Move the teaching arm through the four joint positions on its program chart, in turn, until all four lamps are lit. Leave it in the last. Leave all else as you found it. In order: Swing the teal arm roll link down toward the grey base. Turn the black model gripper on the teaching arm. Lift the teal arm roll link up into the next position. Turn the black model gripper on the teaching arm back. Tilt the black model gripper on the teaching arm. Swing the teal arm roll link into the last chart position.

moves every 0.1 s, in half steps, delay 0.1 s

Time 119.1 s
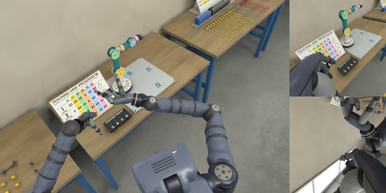C550 R437681423448437558416524451072t515488623i515605624m506544575r490540566l479539560e558727404 L414734402538591514534500406072t515512623i515394624m506456575r490460566l479461559e368729310

R506544545382496522500e494508499
R506552535384498524500e494508499
R505558525388500524500e490504501
R504558517392504523500e490502501
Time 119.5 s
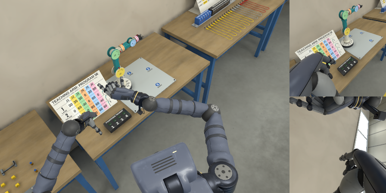C550 R438693433452497588419464454072t515488623i515605624m506544575r490540566l479539560e556728404 L414734402538591514534500406072t515512623i515394624m506456575r490460566l479461559e368728310

R503562506394506523500e490502501
R504560497399508522500e494506499
R505560489405510520500e494506499
R506554483409514519500e496504500
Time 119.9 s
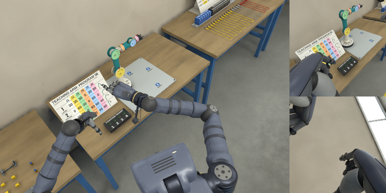C550 R439709434451552570427432500072t515488623i515605624m506544575r490540566l479539560e555730404 L414734403538591514534500406072t515512623i515394624m506456575r490460566l479461559e368728310

R507552479415516516500e490500501
R507546477420518514500e494504499
R507544475426520511500e496504500
R507538473432520510500e496502500
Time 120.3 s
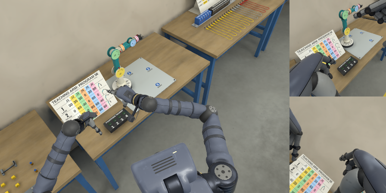C550 R440721428449579533439440551072t515488623i515605624m506544575r490540566l479539560e554730404 L414734403538591514534500406072t515512623i515394624m506456575r490460566l479461559e368728310

R509536473439520507500e494500501
R509530473443518505500e494498501
R509526475449518502500e498502500
R509520477458518501500e496500500
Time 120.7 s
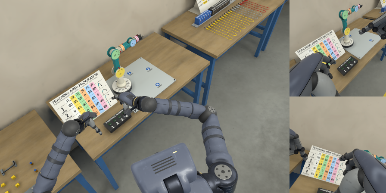C550 R442729421447585503451467581072t515488623i515605624m506544575r490540566l479539560e553731404 L414734402538591514534500406072t515512623i515394624m506456575r490460566l479461559e368728310

R509520479464516500500e498502500
R508518481468514500500e500504500
R508512485474512499500e500502500
R506510487478508497500e500502500
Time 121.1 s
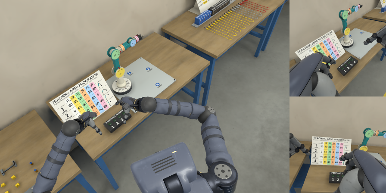C550 R444732416446583487462490592072t515488623i515605624m506544575r490540566l479539560e552731404 L414734402538591514534500406072t515512623i515394624m506456575r490460566l479461559e368728310

R505508491484506498500e500502500
R503506494490504499500
hold
hold
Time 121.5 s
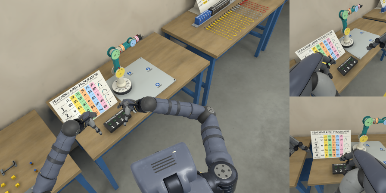C550 R445734414446582480465500594072t515488623i515605624m506544575r490540566l479539560e552732404 L414734402538591514534500406072t515512623i515394624m506456575r490460566l479461559e368728310

hold
R502498500500502500500t500507502i500493502 Lt500493502i500507502
Rt500512501i500489501 L502498498t500488501i500511501
R502498498t500511501i500488501 L502496498t500489501i500512501
Rt500511500i500490500 Lt500489500i500512500
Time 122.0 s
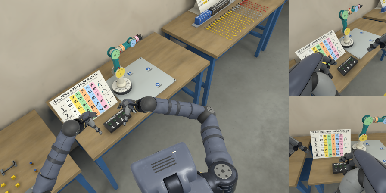C550 R445734414446582481466500594058t515497625i516596626m506544575r490540566l479539560e552732404 L414734402538591514534500406058t515503625i516404626m506456575r490460566l479461559e368728310

Rt500507501i500492501m500500499r500500499l500500499 Lt500490500i500505500
Rt500502500i500497500 Lt500495500i500505500
Rt500506500i500494500 Lt500496500i500504500
Rt500517499i500484499m500500497r500500498l500500498 Lt500497500i500505500m500500499
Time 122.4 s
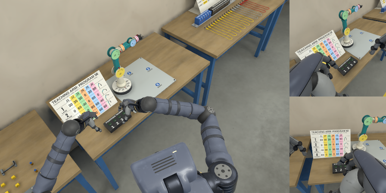C550 R445734413446582481466500594047t515504625i516588626m506544574r490540566l479539559e552732404 L414734402538591514534500406044t515494625i516412625m506456575r490460566l479461559e368728310

Rt500499500i500499500m500500501r500500501l500500501 Lt500488500i500513500m500500497r500500497l500499498
Rt500495500i500507500r500500501l500500501 Lt500498500i500503500m500500499r500500499l500499500 B501500499
Lt500501500i500497500m500500501l500500501 B504500495
Rt500497499 Lr500500501 B510500489
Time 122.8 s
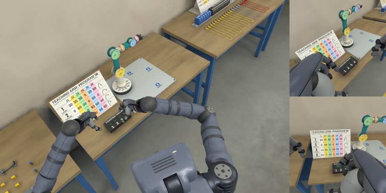C550 R445734414446582481466500594044t515506625i515586626m506544574r490540566l479539560e552732404 L414734403538591514534500406034t515487625i516421626m506456573r490460565l479461558e368728311

Lr500500501 B516500481
B522499475
B527499468
R503502506 L503502506 B533499463
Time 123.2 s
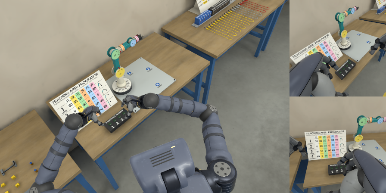C550 R451734424445582484473500596046t515505624i515589626m506544575r490540566l478539560e558732409 L419734415539591512528500404040t515491625i516415626m506456574r490460566l479461560e368728330

B538499457
B543498451
B548498445
B552497441
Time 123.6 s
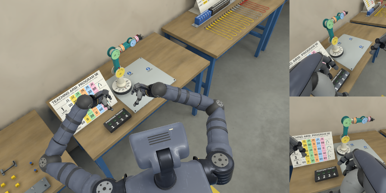C550 R465734446443582492486500599046t515505624i515589626m506544575r490540566l478539560e570732417 L432734442541591506515500401040t515491625i516415626m506456574r490460566l479461560e370728366

B556497436
R506500503 L506500503 B559496432
B562496429
B565495426
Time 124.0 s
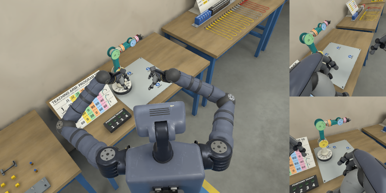C550 R491734475443582503506500600046t515505624i515589626m506544575r490540566l478539560e589732426 L458734477541591498495500400040t515491625i516415626m506456574r490460566l479461560e383728417

B567495425
B569495423
B570495422
B571494419
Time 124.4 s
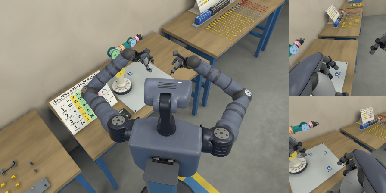C550 R528734502445582516528500596046t515505624i515589626m506544575r490540566l478539560e612732431 L496734511539591488472500404040t515491625i516415626m506456574r490460566l479461560e410728470

B571494419
B571494421
B570495423
B568495423
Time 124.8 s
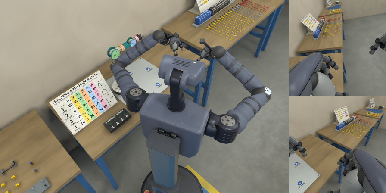C550 R573734519451582529551500586046t515505624i515589626m506544575r490540566l478539560e637732430 L545734536535591479449500414040t515491625i516415626m506456574r490460566l479461560e450728518

B566495424
B564495427
L503498494502500500500 B562495431
L500498496 B559495434
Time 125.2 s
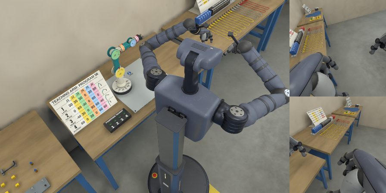C550 R617734526459582539569500572046t515505624i515589626m506544575r490540566l478539560e658732424 L593734548529591472431500428040t515491625i516415626m506456574r490460566l479461560e496728551

B555496439
B551496445
R494498497 B546497449
B541497455
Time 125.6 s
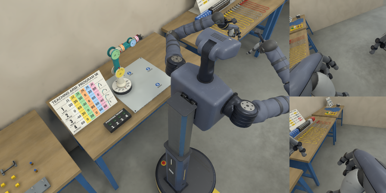C550 R654734523467582547582500558046t515505624i515589626m506544575r490540566l478539560e674732416 L635734550523591467418500442040t515491625i516415626m506456574r490460566l479461560e538728570

B537498461
R496498498 L496498498 B532498468
B526498474
B520499481
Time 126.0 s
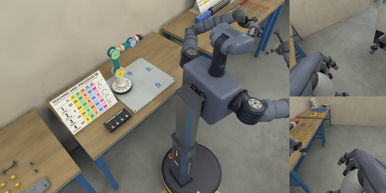C550 R678734517473582550588500547046t515505624i515589626m506544575r490540566l478539560e684732409 L662734546519591464412500453040t515491625i516415626m506456574r490460566l479461560e566728578

R494496499 L492498499 B515499488
R492496501 L490496501 B509499493
hold
L496498500 B501499502
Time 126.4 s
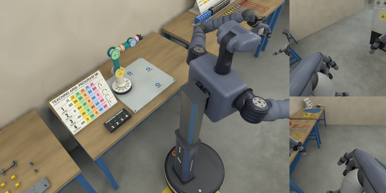C550 R685734516474582551590500544046t515505624i515589626m506544575r490540566l478539560e687732409 L670734545518591464410500456040t515491625i516415626m506456574r490460566l479461560e573728580

B502499507
B504499514
B507499521
L501502504 B509499528
